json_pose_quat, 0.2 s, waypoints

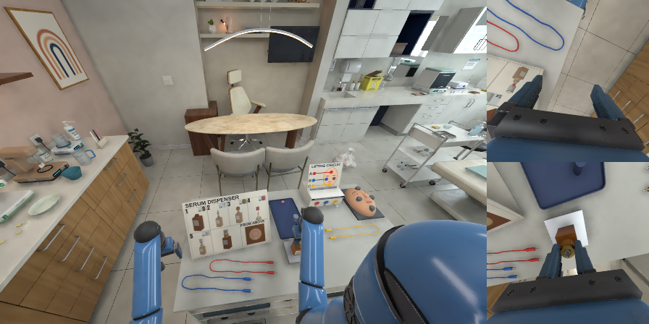R 362 -386 121, 0 -1 -100, -27 -96 1, 28. L 470 198 145, 0 0 -100, 0 100 0, 94. Base. Camera 111 -25 900, 74 -24 -63, -31 -95 0
{"right": {"position": [0.362, -0.386, 0.121], "rotation": [0.003, 0.990, -0.138, 0.002], "gripper": 0.028}, "left": {"position": [0.470, 0.198, 0.145], "rotation": [0.000, 0.000, 1.000, 0.000], "gripper": 0.094}, "base": [0.000, 0.000, 0.000]}

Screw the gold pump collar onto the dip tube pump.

{"right": {"position": [0.361, -0.386, 0.117], "rotation": [0.003, 0.990, -0.141, 0.000], "gripper": 0.022}, "left": {"position": [0.471, 0.197, 0.144]}}
